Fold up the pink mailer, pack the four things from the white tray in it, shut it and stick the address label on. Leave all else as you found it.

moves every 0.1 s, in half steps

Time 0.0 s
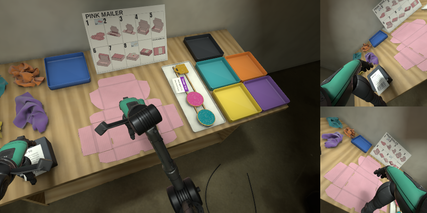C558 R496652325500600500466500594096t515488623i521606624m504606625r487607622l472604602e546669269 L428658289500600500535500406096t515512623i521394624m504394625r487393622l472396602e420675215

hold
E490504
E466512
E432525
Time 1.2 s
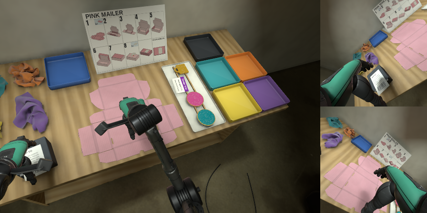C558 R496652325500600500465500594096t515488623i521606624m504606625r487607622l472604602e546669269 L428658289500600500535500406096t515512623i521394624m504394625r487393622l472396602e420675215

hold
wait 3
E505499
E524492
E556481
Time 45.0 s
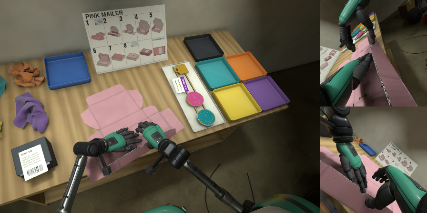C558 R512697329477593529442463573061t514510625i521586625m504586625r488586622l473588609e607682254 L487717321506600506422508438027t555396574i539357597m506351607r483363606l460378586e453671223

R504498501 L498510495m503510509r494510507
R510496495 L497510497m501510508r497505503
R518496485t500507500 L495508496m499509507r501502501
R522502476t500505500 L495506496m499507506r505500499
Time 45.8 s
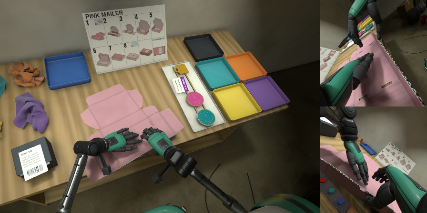C558 R518698322477593529443463573056t515514624i521585625m504586625r488586622l473588609e614681247 L488716320505600504421507439026t555396574i539357597m503353607r491364605l460378586e452671224

Rt499497500 L496504499m501504504r494500501
Rt500497500 Lm502503504r493501501
Rt500498500 Lm503503504
Rt500498500
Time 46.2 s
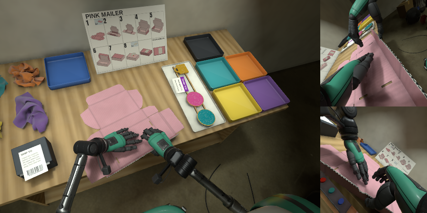C558 R518699322477593529443463573061t515509624i521586625m504586625r488586622l473588609e614681247 L487716320505600504421506439027t555396574i539357597m504351607r485364606l460378586e452671224

Lm503505505
Lm502504503
Lm502502501
Lm501499498
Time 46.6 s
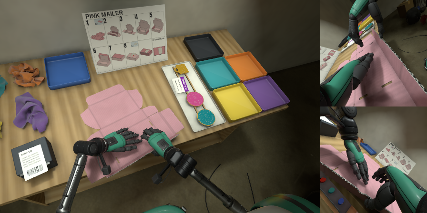C558 R518699322477593529443463573063t515508624i521585625m504586625r488586622l473588609e614681247 L487716320505600504421506439027t555396574i539357597m505351606r484364606l460378586e452671224

R501502496 Lm501501500
R507506486 Lm500502501r500500501
R512512479 Lm499504504r500502503
R512522479 Lm499505506r499504504
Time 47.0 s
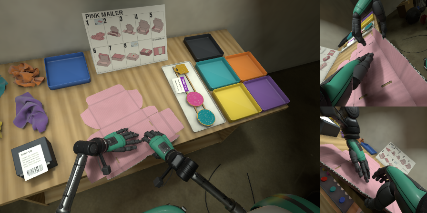C558 R519700319477593529443463573062t515508624i521586625m504586625r488586622l473588609e616681244 L487716320504600504421506439027t555396574i539357597m504351606r484363606l460378586e452671224

R510524484 Lm499506507r499504504
Lm500507507
Lr501503502
Lm501505505r501498497
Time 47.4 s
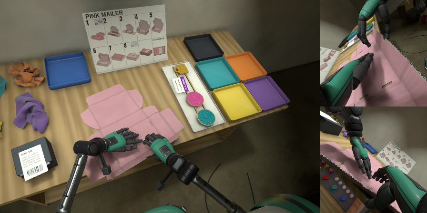C558 R520703318477593529443462573062t515508624i521586625m504586625r488586622l473588609e617681242 L487716320505600504421507439026t555396574i539357597m504353608r483365608l460378586e452671224

Lm502505503r501495494
L496500499m502502501r501495494
L496490500m502500499r500499498
L493486506497504501500r500502502
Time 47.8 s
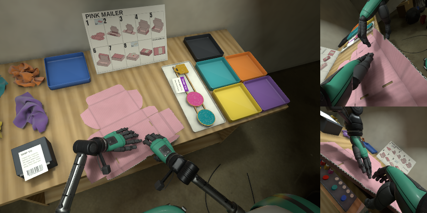C558 R520703318477593529442463573062t515508624i521585625m504586625r488586622l473588609e617681242 L487715320504600503421505439026t555396574i539357597m506353608r484361603l460378586e452671224

L487488512499506502500m500500499r500503503
L481494516499508502500m499499500r500502503
L479498518500508500500
L479500518500510500500m499500500
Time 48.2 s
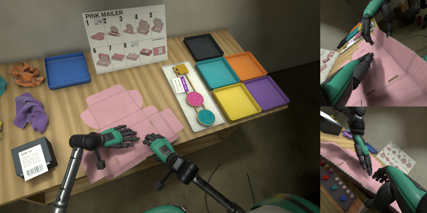C558 R520703318477593529443463573062t515508624i521586625m504586625r488586622l473588609e617681242 L483714324504600503417505444027t555396574i539357597m505351607r484364606l460378586e452669228

L478500520500508500500
R500498500502500501500 L479502518500506500500
R499494504505500504500 L483508513
R496488505506500507500 L486516508
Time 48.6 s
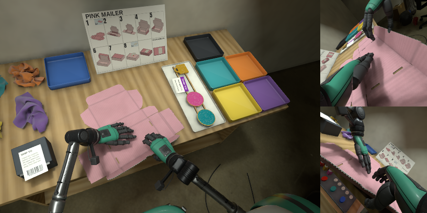C558 R520702318475592531443460572062t515508624i521586625m504586625r488586622l473588609e617681241 L479715327504600503415505447026t555396574i539357597m505352607r484364606l460378586e452667232

R495484509505500504500 L492522504
R491480512505500504500 L497520501
R490480516 L498518499m498501503r498502501
R489482519504500501500 Lm497505506r497504503
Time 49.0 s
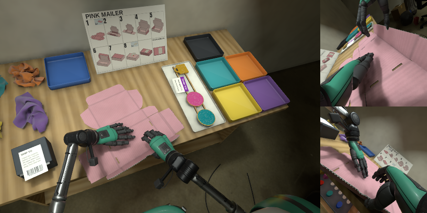C558 R518698320473590534444457571063t515507624i521585625m504586625r488586622l473588609e616681243 L478717327506600505415507447029t555396574i539357597m505348604r484361603l460378586e452667233

R487484523504500501500 Lm496507508r496507506
R487486523503500503500e490502522 L501510498m497509508r497509508
R485488522503500503500t501502500 Lm498506505r498509508
R484492522503500503500t501503500 Lm500501500r500510508
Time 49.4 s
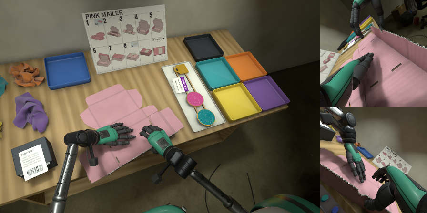C558 R516695325472589536445454570066t515505624i521586625m504586625r488586622l473588609e614681247 L479717327507600506415508448027t555396574i539357597m502350606r482364606l460378586e453667232

R483496524503500503500t501504500 Lm502501500r502509507
R485500522t501506500 Lm504502501r504509506
R485502522 Lm505504503r505507505
R486506520502500501500t501507500 Lm505506505r505507505
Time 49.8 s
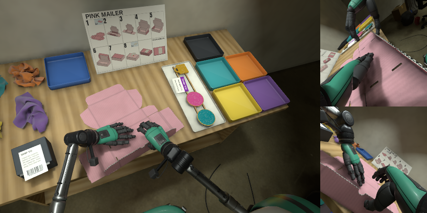C558 R513695329470588537445453569066t515504624i521586625m504586625r488586622l473588609e611682250 L479717328506600506416508447027t555396574i539357597m505350605r484364606l460378586e453667232

R488508521t501508501 Lm504508507
R488510521t501509501 Lm502507508r503508506
R489510519t501510501 Lm500505506r501508506
R489510517503500503500t501511500 Lm498505506r500508506
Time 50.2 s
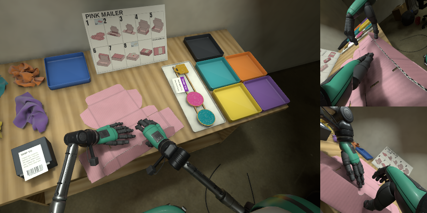C558 R511697332470588537445452569066t515504625i521586625m504586625r488586622l473588609e608682252 L479717328506600505416508447027t555396574i539357597m505351607r485364606l460378586e453667232

R490512516 Lm497507507r499508506
R491512514t501511500 Lm497507507r499507506
R493512512t501511500 Lm498506505r499507505
R496514511 Lm500502502r500505504
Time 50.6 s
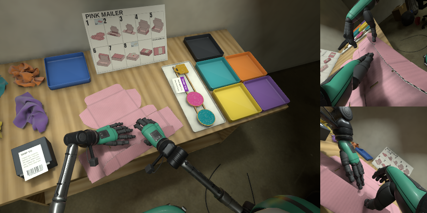C558 R509698334469587538446451568063t515508624i521586625m504586625r488586622l473588609e607682253 L479717327506600506416509447027t555396574i539357597m501352608r482365607l460378586e452667232

Lm503498498r502504503
Lm506497496r505502502
Lm509495494r507502502
Lm508496493r508503503
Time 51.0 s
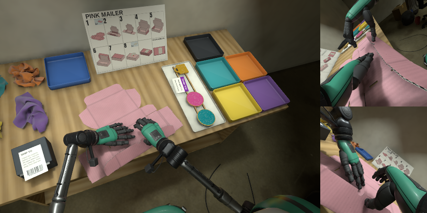C558 R509698334470588538446452569062t515509624i521586625m504586625r488586622l473588609e607682253 L478717327506600505416508446029t555396574i539357597m509347602r483362605l460378586e452667232

R500506506 Lm502501500r508505504
R501498503 Lm496505505r508507505
R506488496500502500500 Lm494505506
R513484483 Lm496503504r505508506
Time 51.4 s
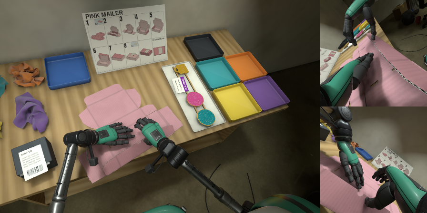C558 R510697333470588537446452569059t515512625i521586625m504586625r488586622l473588609e607682253 L478717328506600505416508446028t555396574i539357597m507350604r486363605l460378586e452667232

R519488473500500500500t501505500 Lm495504505r503510507
R523496466499500497500 Lm493506507r501510507
R526506465497500497500t501500500 L502506494m492508508r500510508
R523518466495500496500t500498500 L501494496m493509508r500509507
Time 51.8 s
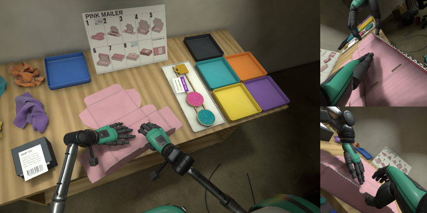C558 R515696326471589536445454570056t516515625i521585625m504586625r488586622l473588609e611682248 L479716327506600505416508447026t555396574i539357597m502352608r483366608l460378586e452667232

R521528472493500495500t500497500 L499478497m496506505r502507506
R514530480495500496500t500496500 L499458497m500501500r503502503
R509524486497500497500t499495500 L498454499m506495494r502495497
L500470500m505495495r500493495
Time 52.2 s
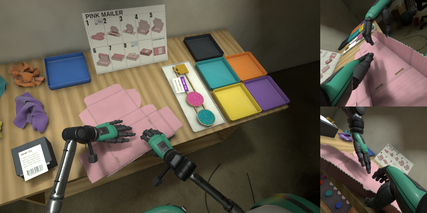C558 R518701322474590534444457571061t515510625i521585625m504586625r488586622l473588609e615681244 L478709327504600503415505447026t555396574i539357597m503353608r486367610l460378586e450666233

Lr498495495
R500500500
hold
L500498500
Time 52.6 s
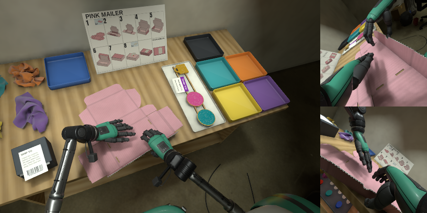C558 R518701322474590534444457571062t515509625i521585625m504586625r488586622l473588609e615681243 L478709327504600503415505447027t555396574i539357597m504352607r484364606l460378586e450666233

Re505504508
R500498500e505512510 Le496512500
Re501520509 Le493520502
Re498528510 L500496500e490526503
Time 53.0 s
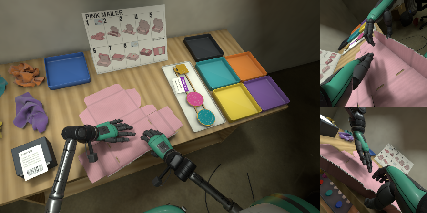C558 R518701322474590534444457571062t515509625i521585625m504586625r488586622l473588609e615683245 L478709327504600503415505447027t555396574i539357597m504352607r484364606l460378586e450668233

R500496500e498534512 Le488532504
Re497540514 Le487536506
Re494544515 Le486538508
Re492546516 Le486540510
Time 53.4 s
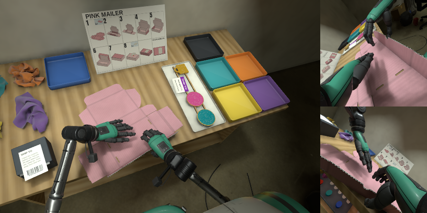C558 R518701322474590534444457571062t515509625i521586625m504586625r488586622l473588609e615691247 L478708327504600503415505447027t555396574i539357597m504352607r484364606l460378586e447675234

Re491548518 Le485540512
Re489548519 Le485540512
Re489550519 Le486540514
R500500500e487548519 Le488538515
